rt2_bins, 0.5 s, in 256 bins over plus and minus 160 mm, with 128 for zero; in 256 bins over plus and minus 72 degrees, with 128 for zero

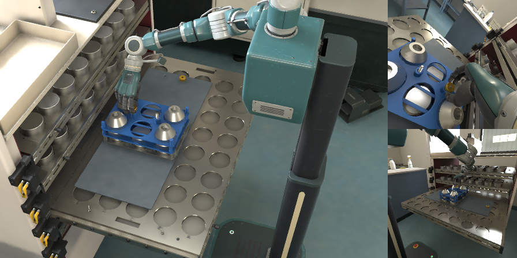R 548 -157 147, 0 6 -100, -1 100 6, 28, tips 15 26 124, 23 68 125, 6 69 124, -10 40 66, -22 39 59. Base. Camera -23 999 1394, 19 -66 -73, -96 -29 1

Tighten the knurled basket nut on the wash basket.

0 128 128 126 128 128 123 225 129 137 125 127 122 127 128 123 127 128 128 126 128 128 127 128 128 128
